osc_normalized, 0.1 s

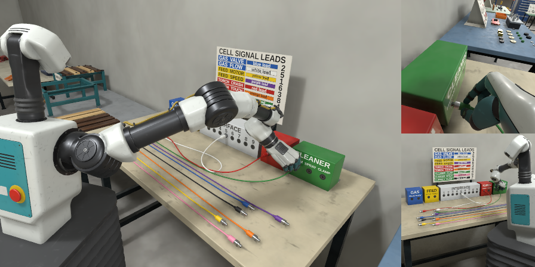R 485 -697 57, 40 -29 -87, -59 -81 0, 0, tips 14 36 123, 16 57 125, 6 45 63, -10 43 56, -21 42 51. Base. Camera -434 -605 587, 87 26 -42, 29 -96 1

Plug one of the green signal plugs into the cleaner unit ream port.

[0.008, -0.004, 0.000, 0.000, 0.000, 0.000, 1.00, 0.000, 0.000, 0.000, 0.000, 0.000, 0.000, 0.000, 0.000, 0.000, 0.000, 0.000, 0.000, 0.000, 0.000, 0.000, -0.001, 0.000, -0.001]
